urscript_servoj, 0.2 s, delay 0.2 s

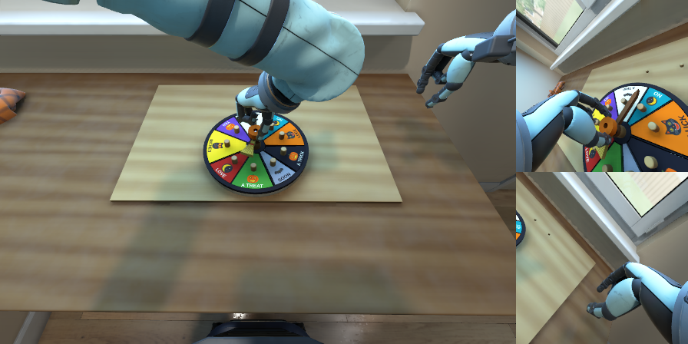R joints 137 95 -104 116 -117 73 -147, 579 -293 923, 0 1 -100, 100 0 0, 14, tips 13 21 105, 13 58 106, 5 37 62. L joints 149 24 -118 89 137 -99 165, 562 4 856, 0 0 -100, -58 -81 0, 10, tips 2 -23 104, 23 -52 105, 6 -38 59. Torso joints 83. Base. Head 0 35. Camera 268 -2 1155, 54 0 -84, 0 -100 0
servoj([2.3933, 1.6626, -1.8132, 2.0279, -2.0483, 1.2714, -2.5737]) # right
rq_move(212) # right
set_thumb([0.013, 0.021, 0.105]) # right
set_index([0.013, 0.058, 0.106]) # right
set_middle([0.005, 0.037, 0.062]) # right
servoj([2.6072, 0.4221, -2.0585, 1.5485, 2.3859, -1.7258, 2.8758]) # left
rq_move(225) # left
set_thumb([0.002, -0.023, 0.104]) # left
set_index([0.023, -0.052, 0.105]) # left
set_middle([0.006, -0.038, 0.059]) # left
set_torso([0.083])
set_base([0.000, 0.000, 0.0000])
set_head([0.0014, 0.6193])

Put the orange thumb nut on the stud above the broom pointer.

set_middle([0.005, 0.037, 0.061]) # right
servoj([2.6067, 0.4234, -2.0585, 1.5495, 2.3841, -1.7251, 2.8752]) # left
rq_move(230) # left
set_thumb([-0.005, -0.024, 0.105]) # left
set_index([0.028, -0.053, 0.105]) # left
set_middle([0.006, -0.038, 0.058]) # left
set_base([0.000, 0.000, 0.0003])
